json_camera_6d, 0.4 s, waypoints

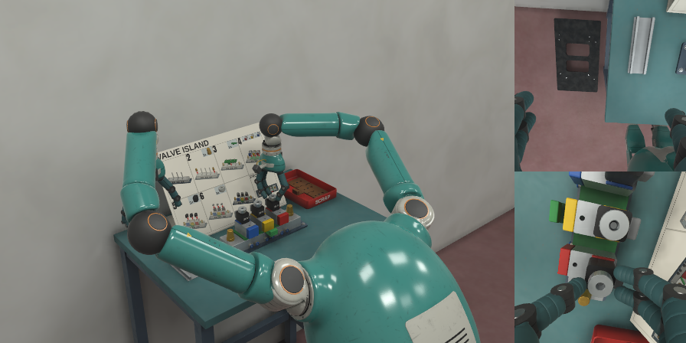R 48 73 1854, 3 90 44, -79 -25 56, 27, tips 0 -23 146, 12 21 147, -12 22 146. L -270 101 1514, 3 90 44, 79 -29 54, 126, tips 0 75 145, 12 -74 147, -12 -74 147. Base. Camera 1007, -3 -90 -44
{"right": {"position": [0.048, 0.073, 1.854], "rotation": [-0.616, 0.359, -0.701, -0.787, -0.249, 0.564], "gripper": 0.027, "thumb": [0.000, -0.023, 0.146], "index": [0.012, 0.021, 0.147], "middle": [-0.012, 0.022, 0.146]}, "left": {"position": [-0.270, 0.101, 1.514], "rotation": [-0.610, -0.331, 0.720, 0.792, -0.286, 0.539], "gripper": 0.126, "thumb": [0.000, 0.075, 0.145], "index": [0.012, -0.074, 0.147], "middle": [-0.012, -0.074, 0.147]}, "base": [0.000, 0.000, 0.000]}

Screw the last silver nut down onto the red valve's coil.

{"right": {"position": [0.049, 0.072, 1.854], "rotation": [0.237, 0.420, -0.876, -0.971, 0.128, -0.202], "gripper": 0.027, "thumb": [0.000, -0.022, 0.145], "index": [0.012, 0.022, 0.147], "middle": [-0.012, 0.022, 0.146]}, "left": {"position": [-0.270, 0.101, 1.514], "rotation": [-0.610, -0.331, 0.720, 0.792, -0.286, 0.539], "gripper": 0.126, "thumb": [0.000, 0.075, 0.145], "index": [0.012, -0.074, 0.147], "middle": [-0.012, -0.074, 0.147]}, "base": [0.000, 0.000, 0.000]}
